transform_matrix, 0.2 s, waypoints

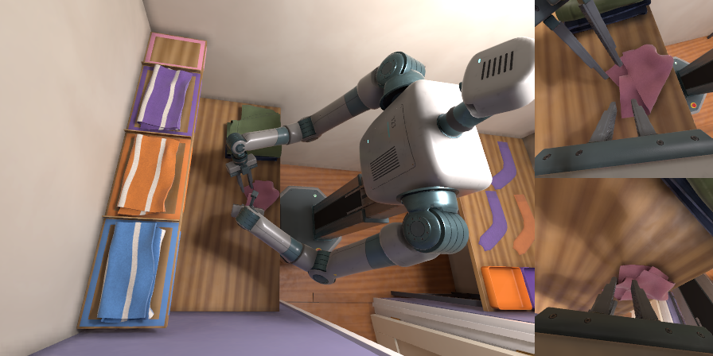R 483 -39 52, -26 43 -87, -89 -46 4, 34. L 476 58 48, -8 -37 -93, -99 13 3, 35. Base. Camera 584 338 1202, -16 -35 -92, -98 -1 17
right matrix: 0.380 -0.889 -0.257 0.483 -0.778 -0.457 0.431 -0.039 -0.500 0.036 -0.865 0.052; gripper: 0.034
left matrix: -0.109 -0.991 -0.077 0.476 -0.920 0.130 -0.369 0.058 0.376 0.031 -0.926 0.048; gripper: 0.035
base: 0.000 0.000 0.000

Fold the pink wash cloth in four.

right matrix: 0.380 -0.889 -0.257 0.483 -0.778 -0.457 0.430 -0.039 -0.500 0.036 -0.865 0.048
left matrix: -0.116 -0.990 -0.081 0.476 -0.919 0.138 -0.368 0.059 0.376 0.032 -0.926 0.045
base: 0.000 0.000 -0.001
